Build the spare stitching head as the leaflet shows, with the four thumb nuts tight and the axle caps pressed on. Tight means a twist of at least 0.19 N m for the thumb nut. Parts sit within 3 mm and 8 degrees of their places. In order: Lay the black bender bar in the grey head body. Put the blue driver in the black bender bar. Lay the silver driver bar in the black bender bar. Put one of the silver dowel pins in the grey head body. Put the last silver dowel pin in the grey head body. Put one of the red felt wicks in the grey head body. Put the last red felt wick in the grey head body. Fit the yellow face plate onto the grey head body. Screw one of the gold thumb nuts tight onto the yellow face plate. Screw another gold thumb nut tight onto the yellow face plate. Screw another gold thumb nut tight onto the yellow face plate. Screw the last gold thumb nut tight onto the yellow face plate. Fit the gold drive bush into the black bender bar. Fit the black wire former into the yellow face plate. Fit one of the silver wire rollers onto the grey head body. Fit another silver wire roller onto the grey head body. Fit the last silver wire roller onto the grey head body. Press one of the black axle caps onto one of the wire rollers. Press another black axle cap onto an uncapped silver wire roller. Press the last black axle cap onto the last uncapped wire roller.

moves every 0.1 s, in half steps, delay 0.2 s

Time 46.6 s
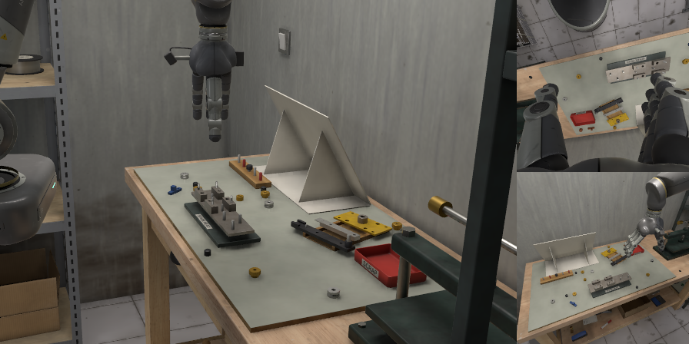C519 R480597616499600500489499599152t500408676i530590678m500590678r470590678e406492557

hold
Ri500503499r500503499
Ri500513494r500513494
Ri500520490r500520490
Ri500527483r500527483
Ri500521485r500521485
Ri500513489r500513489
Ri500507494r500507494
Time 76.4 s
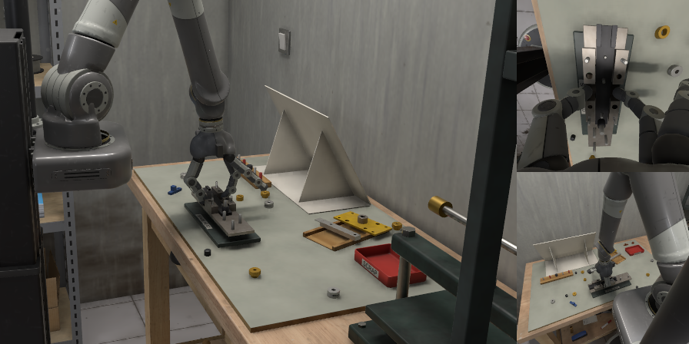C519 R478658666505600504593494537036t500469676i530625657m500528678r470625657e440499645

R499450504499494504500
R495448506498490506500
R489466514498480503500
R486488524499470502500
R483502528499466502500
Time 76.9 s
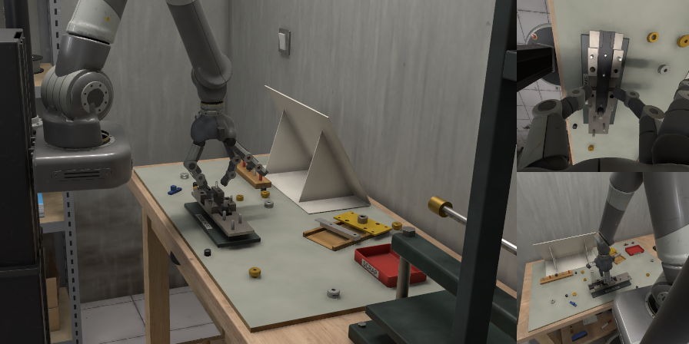C519 R477646667502600503590497543036t500469676i530625657m500528678r470625657e432494638

R482504526500466500500
R480504525500468500500
R480504525500466500500
R482504526500466500500
R485504526500466500500
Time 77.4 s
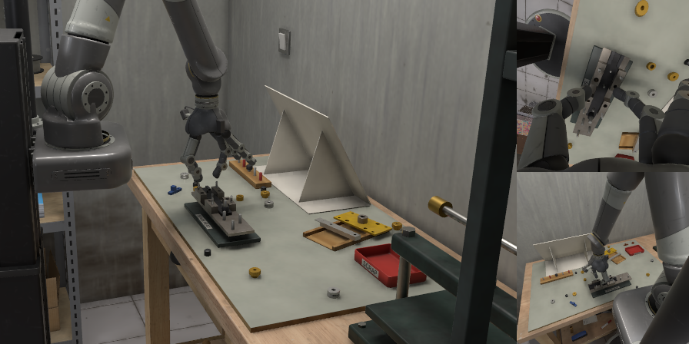C519 R473646674501600502574498567036t500469676i530625657m500528678r470625657e432494639

R483502525500466500500
R482502526500468500500
R482504526500468500500
R482504526500466500500
R480504525500466500500
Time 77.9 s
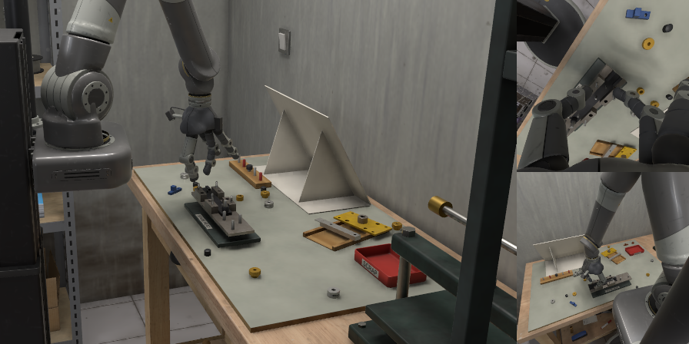C519 R468648683500600502545498589036t500469676i530625657m500528678r470625657e432496642

R481502524500468500500
R483502525500466500500
R483504525500466503500
R483506525500466503500
R482504526500468500500
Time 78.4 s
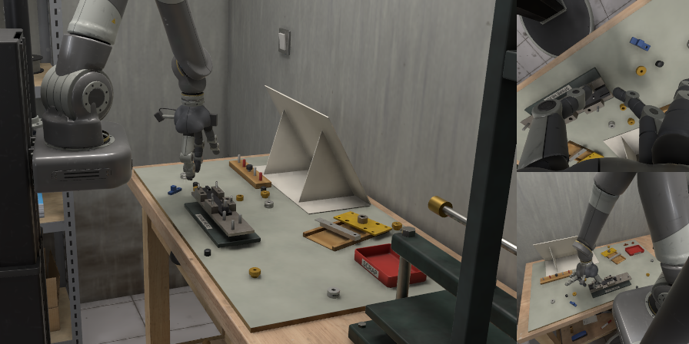C519 R462649691500600502513499599036t500469676i530625657m500528678r470625657e434497645

R479502527501468498500
R480502525500466500500
R483504525500466500500
R482504526500466500500
R482502526500466500500
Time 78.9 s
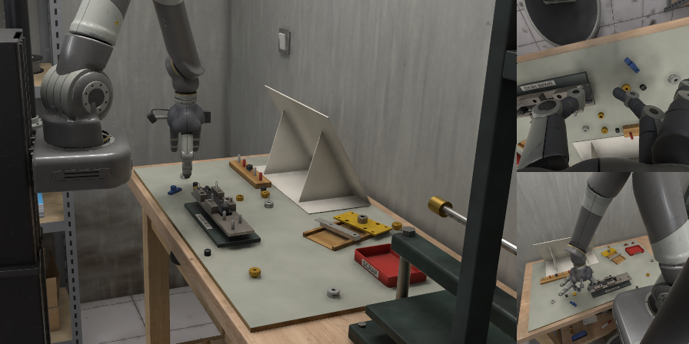C519 R457650699499600501480499598036t500469676i530625657m500528678r470625657e435499648

R480502525500468500500
R483502525500468500500
R483502525500466500500
R483502525500466500500
R482502526500466500500
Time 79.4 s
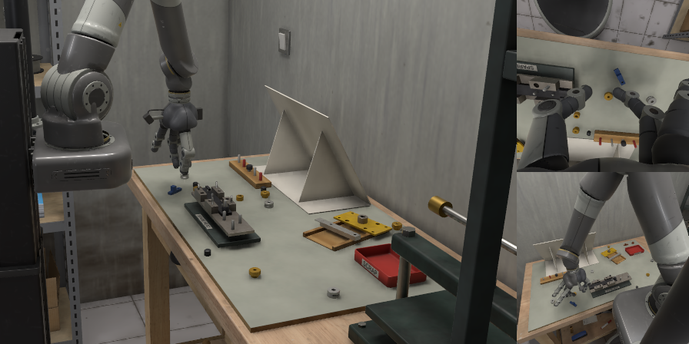C519 R451650707499600500449499586036t500469676i530625657m500528678r470625657e436501652

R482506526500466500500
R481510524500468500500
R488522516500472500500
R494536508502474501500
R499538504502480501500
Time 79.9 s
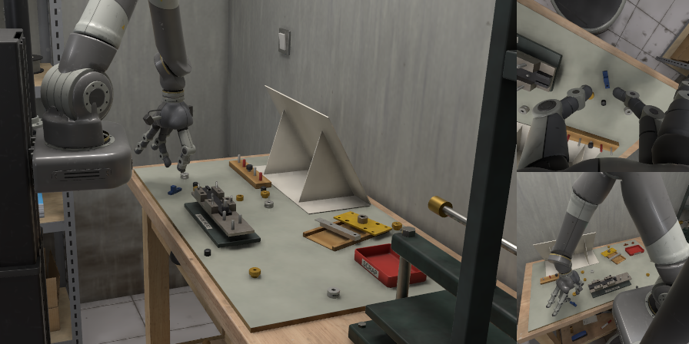C519 R445653714499600499424500565036t500469676i530625657m500528678r470625657e438504657

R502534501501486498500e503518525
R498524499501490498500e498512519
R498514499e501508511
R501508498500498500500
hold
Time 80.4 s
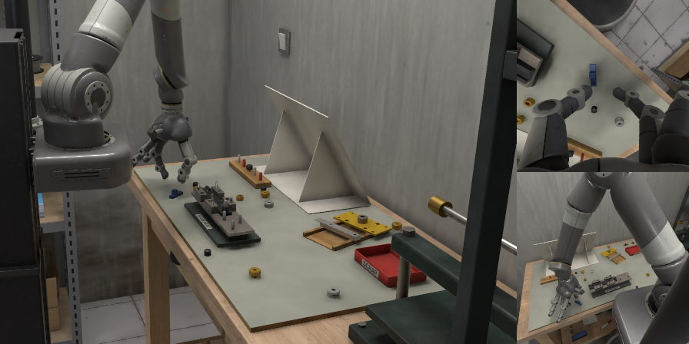C519 R444661715499600500415499553036t500469676i530625657m500528678r470625657e440509662

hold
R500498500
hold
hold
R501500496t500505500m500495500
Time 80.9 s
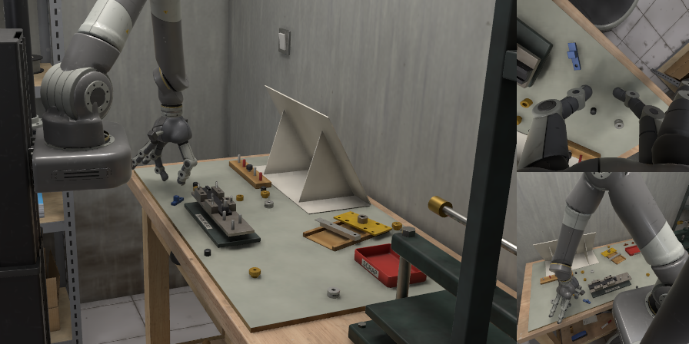C519 R444662715499600500415500552036t500469676i530625657m500528678r470625657e440509663

R503500487500498500500
R504500475500494497500t500505500m500495500
R506500467500492497500t500502500m500499500
R504500462498494499500t500506498i500499501m500491497r500499501
R507502459497494498500t500503500i500500499m500498500r500500499
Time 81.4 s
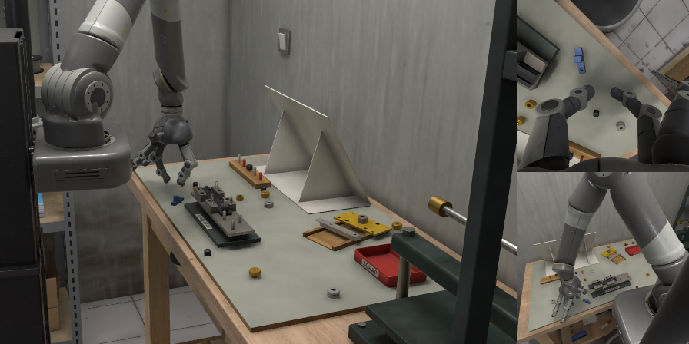C519 R445662710500600500413501549026t500474676i530625657m500523678r470625657e440507661

R508502461498492496500t500506498i500499501m500492497r500499501
R507500459500492497500t500500501i500501499m500502502r500501499
R505500461498492499500t500504499i500501499m500494499r500501499
R506500464497494498500t500498501i500502498m500504502r500502498
R505500474500496497500i500503497r500503497
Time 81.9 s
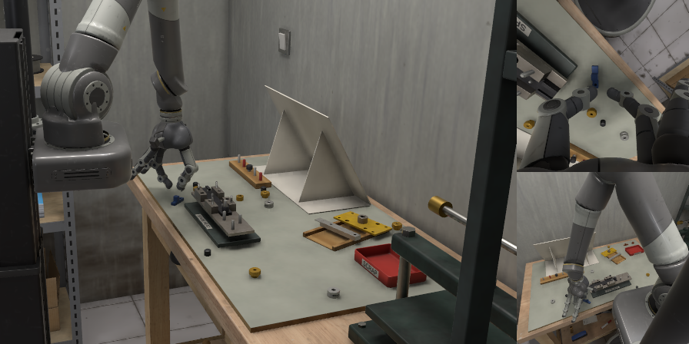C519 R447662700503600498410503543017t500478675i530623659m500518677r470623659e439505658

R502500484t500498501
R501500493498498499500
hold
hold
hold
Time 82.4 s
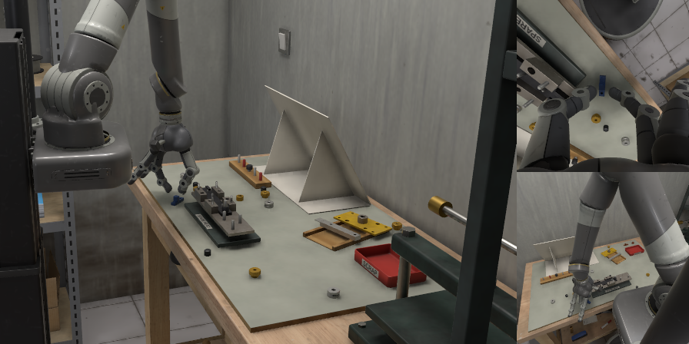C519 R447663695504600498408505540021t500477676i530622659m500521678r470622659e438504656

R501500498
R501504498
R500508500
R500508500
R501510498
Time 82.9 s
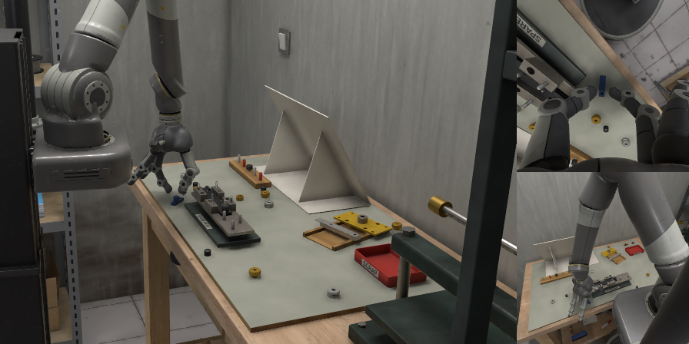C519 R448664695504600498408505540021t500477676i530622659m500521678r470622659e438504657

R501510498
R500510500
R500510500
R500510500
R500510500
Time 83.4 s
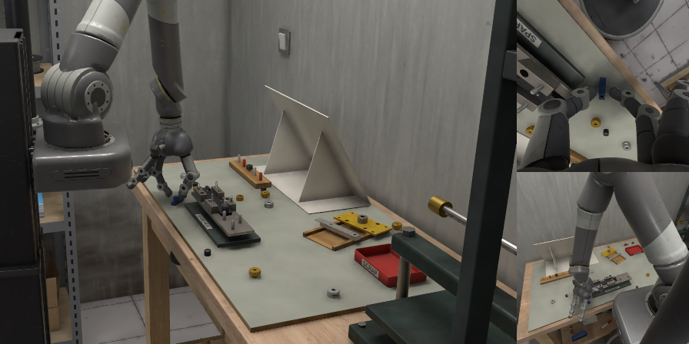C519 R448666695504600497408505540021t500477676i530622659m500521678r470622659e438506659

R500510500
R500510500
R500508500
R500498500
hold
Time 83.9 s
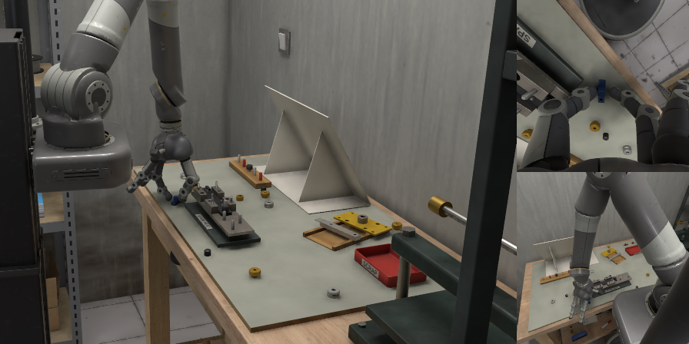C519 R448669695504600497408505540020t500478676i530622659m500521678r470622659e438508662

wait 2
R500500500
hold
Rt500503500i500503497m500496500r500503497
Rt500503499i500502498m500495498r500502498
Rt500508497i500499501m500487495r500499501
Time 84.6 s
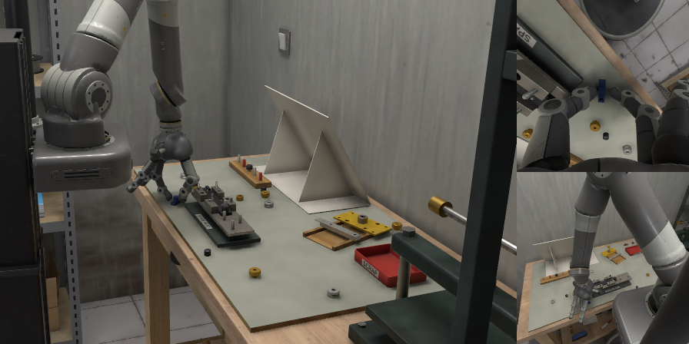C519 R448668695504600498408505540020t500477676i530622659m500521678r470622659e439507661

Rt500513495i500496503m500481492r500496504
Rt500513495i500493506m500483493r500493506
Rt500511496i500492506m500485494r500492506
Rt500510497i500492506m500487495r500492506
Rt500508497i500492505m500488495r500493505
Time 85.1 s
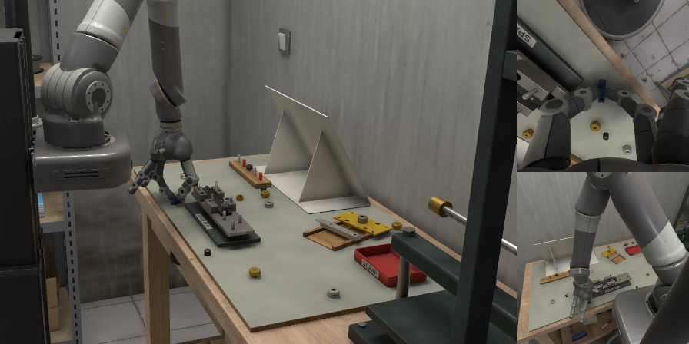C519 R448668695504600498408505540007t500482674i530617663m500513676r470617663e439507661

Rt500507498i500493504m500489496r500494504
R500502500t500506498i500494503m500491497r500497502
Rt500505498i500493504m500492497r500498501
R500504500t500504499i500493504m500494498r500498501
R500506500i500494503r500498501
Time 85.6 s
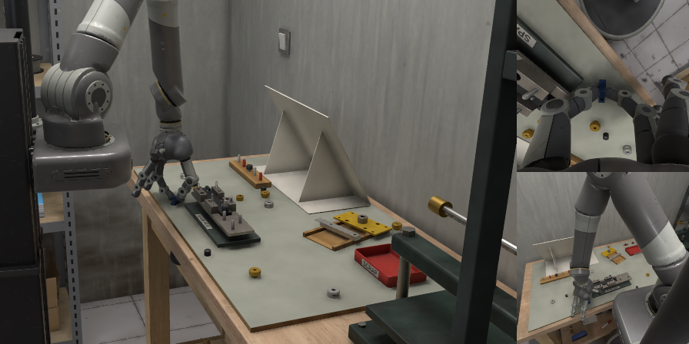C519 R448669695504600498408505540008t500482675i530604672m500514676r470607671e439507662

R500500500t500503499m500495499r500497502
R500498500i500497501r500496502
Rt500505498i500497501m500494498r500497501
hold
Rr500497501
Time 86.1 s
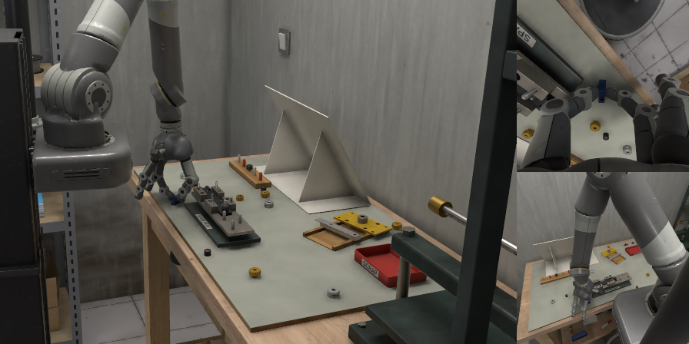C519 R448669695504600498408505540009t500482675i530597675m500514677r470603673e439508662

Rt500505499r500495502
Ri500501500m500493497
Rt500508497m500488495
Rt500509497m500487495r500498501
Ri500499500m500487495
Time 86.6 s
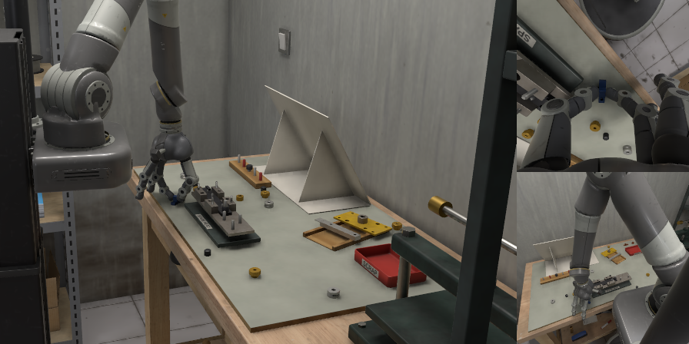C519 R448669695504600498408505540008t500482675i530596676m500514676r470597675e439508662

Rr500498501
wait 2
R500494500
R500484500
R497470500
R497460500500502500500
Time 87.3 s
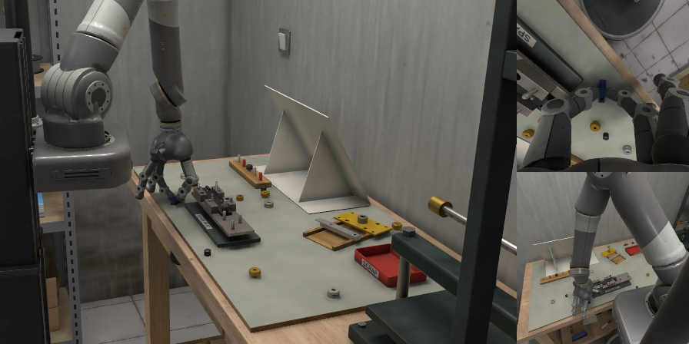C519 R448668695504600498408505540008t500483675i530595676m500514677r470595676e439506660

R500450500500506500500
R503448500500512500500
R507462498499522502500
R510480497499530502500
R514488498500534500500
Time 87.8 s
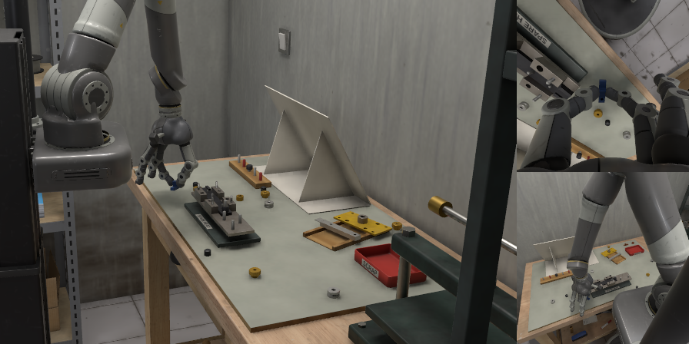C519 R448657695505600498410505544008t500483675i530595676m500514677r470595676e436500651

R515488497500534500500
R514486496500534500500
R514484496500534500500
R514486498500534500500
R514488496499534502500
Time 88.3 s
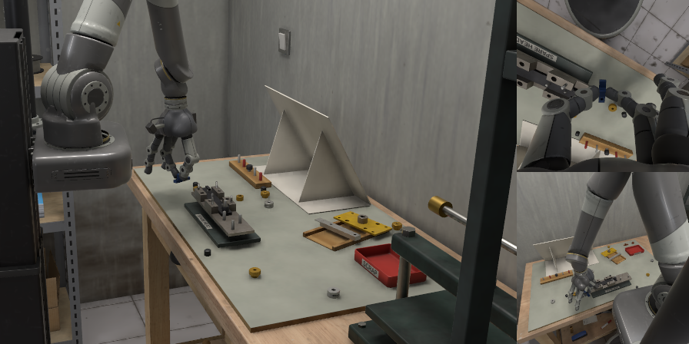C519 R452652694503600496431505572008t500483675i530595676m500514677r470595676e434498647

R515486494499534502500
R514486496500534500500
R514486496500532500500
R515486497500532500500
R515488497500534500500
